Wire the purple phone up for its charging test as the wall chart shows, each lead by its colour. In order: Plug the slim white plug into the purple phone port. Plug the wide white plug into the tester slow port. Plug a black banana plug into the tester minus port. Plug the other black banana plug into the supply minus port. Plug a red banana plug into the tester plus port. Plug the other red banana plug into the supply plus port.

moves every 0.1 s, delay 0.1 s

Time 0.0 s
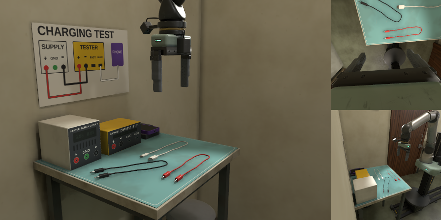C512 R507519427497600499556503583110e585434393

hold
B505500500
B517500500
B532500500
B545500500
B552500500
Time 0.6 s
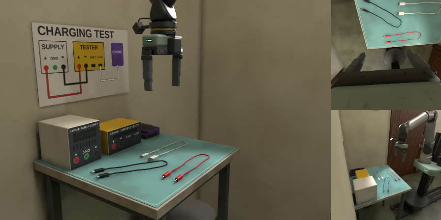C512 R499519432497600499556503583110e580434397

B553500500
B548500500
B537500500
B521500500
hold
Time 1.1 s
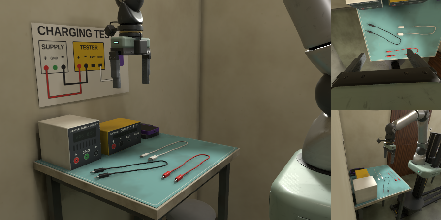C512 R478519447497600498556503583110e558434412

hold
hold
hold
hold
R501505502500496500496
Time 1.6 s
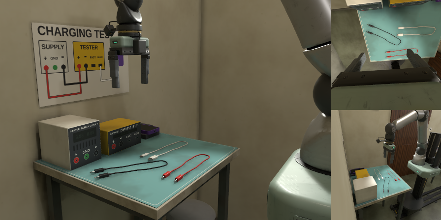C512 R478519446497600499556503583110e557434413

R501511504500491500491
R501514506500489500500
R502515507500488500494
R502517509500487500500
R502518509500486500493
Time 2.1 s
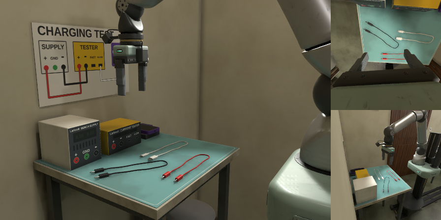C512 R479525449498600498540503592095e555435415

R503520509500484500500
R504520509500484500493
R503521510500484500500
R502522511500483500493
R502523511500482500500
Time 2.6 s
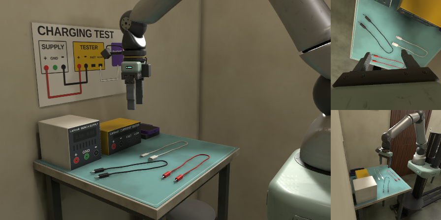C512 R481537455499600497510503599074e552437420

R502523510500481500492
R503523510500482500500
R503523510500482500493
R503523510500481501500
R503523510500482501493
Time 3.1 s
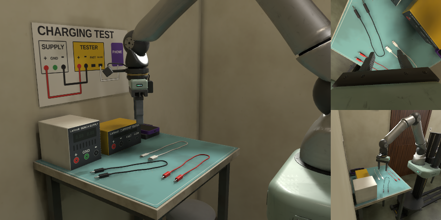C512 R482550461500600497475503597059e548441426

R503523510500483500500
R502523509500482500493
R502522510500483500500
R503521510501484500494
R502519509501485500500
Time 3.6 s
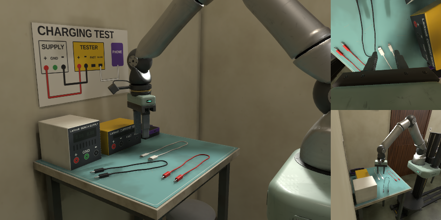C512 R483561466501600496447503585045e545447434

R503518509500485500495
R502517508500486501500
R501515508500487500496
R501514506500489500500
R501512506500491500500
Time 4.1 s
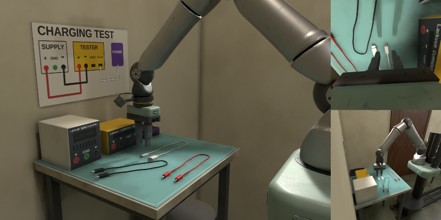C512 R484571472502600497424503565030e543452441

R502507503500495500500
hold
R500500500
hold
R500501500500500500503
R500504500
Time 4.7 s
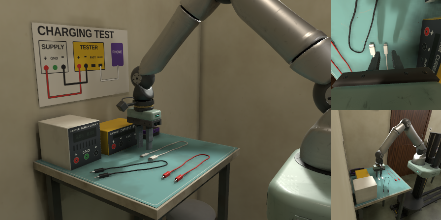C512 R484574473502600497420503560030e542454443

R500509500500500500494
R500511500
R500511500500500500493
R500510501
R500509501
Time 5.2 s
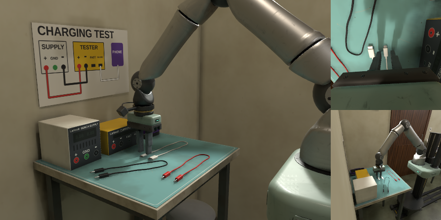C512 R484579473502600497420503560024e540456445

R500506500
hold
hold
R500501500500501500492
hold
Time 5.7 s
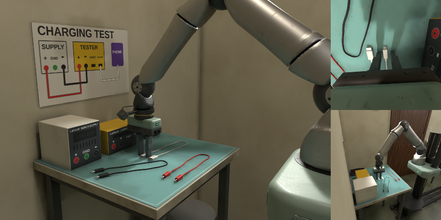C512 R484581473501600497420503560024e539458445

hold
hold
R500501500500500500493
hold
hold
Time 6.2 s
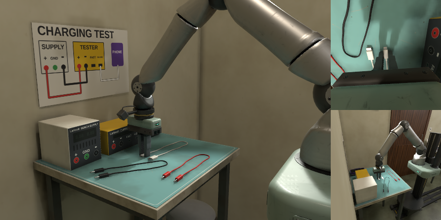C512 R484581473501600497420503561011e539458445

hold
R500500500500500500494
R500500500500500500494
R500500500500500500495
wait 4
R500491501500501500500
R501482502500502500500
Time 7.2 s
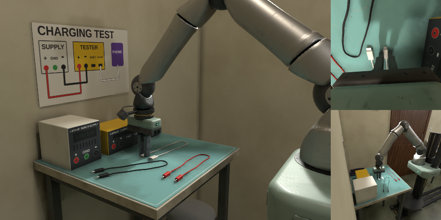C512 R484581473501600497421503561011e540458445

R502479504500502500500
R502482505500503500500
R503487506500507500500
R505492508500511500500
R506495511500514500500
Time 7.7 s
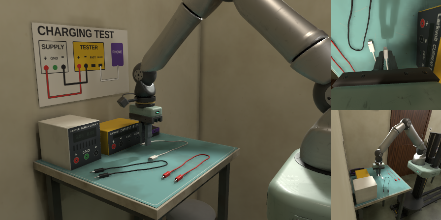C512 R486571476501600497426502568011e544453443

R506495513500515500500
R507494515500516500500
R508495518500516500500
R508496519500517500500
R509497520500517499500
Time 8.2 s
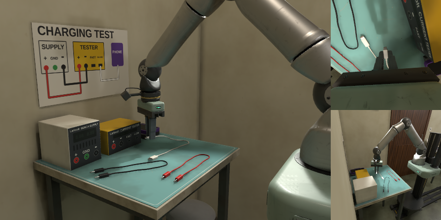C512 R490569484500600497450502586011e545452444

R509498521500517500500
R510498522500518500500
R511499521500518500500
R510500520500518500500
R508501519500518500500
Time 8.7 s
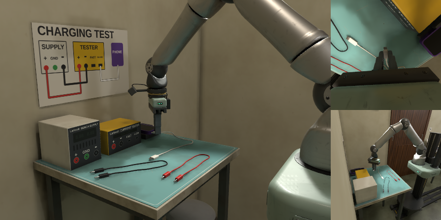C512 R495567495499600497481503598011e546453447

R507501519500517500500
R507501518500517500500
R508503518500517500500
R507504518500517500500e495507503
R506504517500517500500
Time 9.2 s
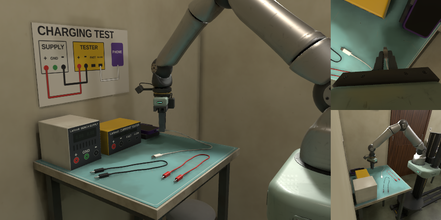C512 R499569505498600497515503599011e546456450

R504504515501516500500
R504505515501515500500
R501505514500514500500
R500506512500513500500
R499507511500512500500
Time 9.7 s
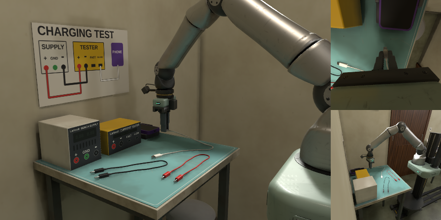C512 R501571513498600498543503590011e543461453

R497507511500510500500
R493507512500507500500
R491507511500504500500
R494505507500502500500
hold
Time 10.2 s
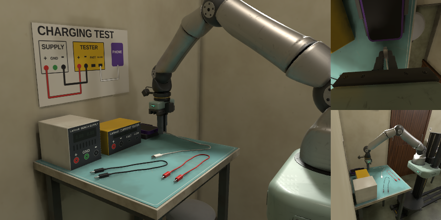C512 R498575518498600498555503583011e540467456

R500500500
hold
hold
R499500501
R497500502
R497500503
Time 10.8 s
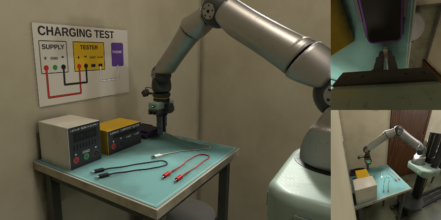C512 R497575519497600498555503583011e539468457

R497500503
R497500503
R497501502
hold
hold
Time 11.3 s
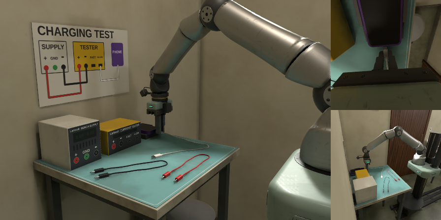C512 R496575520498600498555503583011e538470458

hold
R499499501
hold
R498500502
R498500502
R498500502
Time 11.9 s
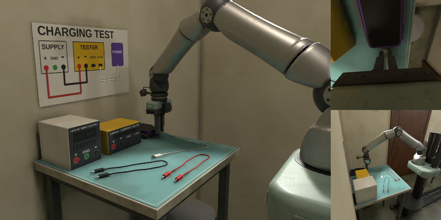C512 R495575521497600498555503583011e538471458

R498500502
hold
hold
R498500502
R497500502
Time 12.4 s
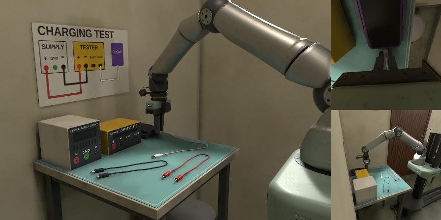C512 R495575521498600498555503583011e538472458

hold
R497501502
R496501503
R495501503
hold
R495501503
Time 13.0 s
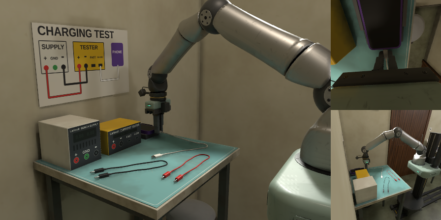C512 R494575521498600498555503583011e538472459

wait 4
R497501502
hold
R497501503
hold
hold
R496501503
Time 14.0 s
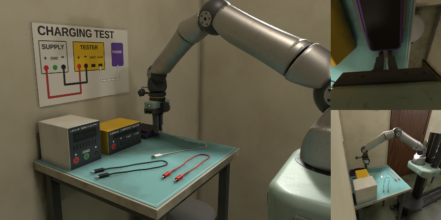C512 R494575522498600497555503583011e537473459

R495501503
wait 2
R496501503
R497501502
R498501501
R499501501
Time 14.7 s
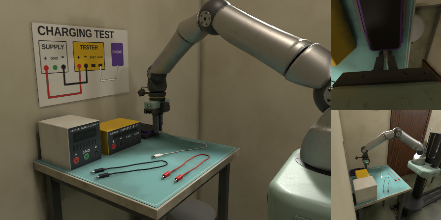C512 R493575522498600498555503583011e537473459

R500501500
R501500499
hold
hold
R501500499500500500515
